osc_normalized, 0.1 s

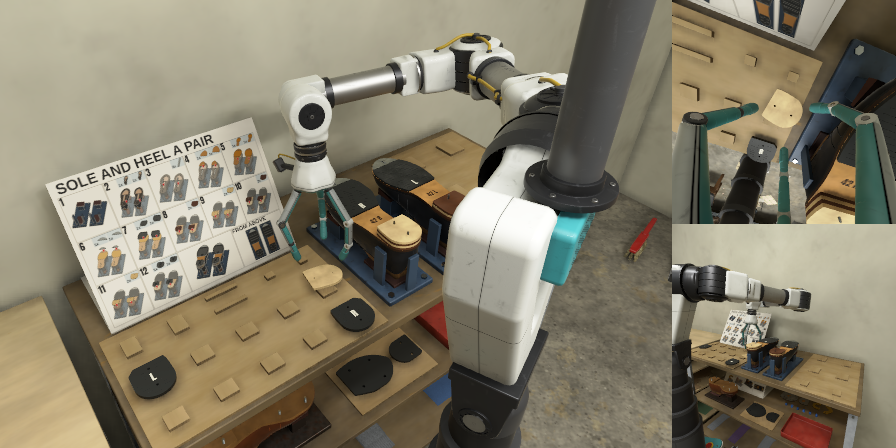R 419 -188 84, -13 7 -99, -52 -85 1, 88, tips 0 -50 199, 44 26 200, -44 25 200. Base. Camera -67 510 823, 42 -66 -62, -84 -54 0

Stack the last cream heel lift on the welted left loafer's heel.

[-0.011, 0.005, -0.067, 0.000, -0.005, -0.001, -0.01, 0.000, 0.000, 0.000, 0.000, 0.000, 0.000, 0.000, 0.000, 0.000, 0.000, 0.000, 0.000]
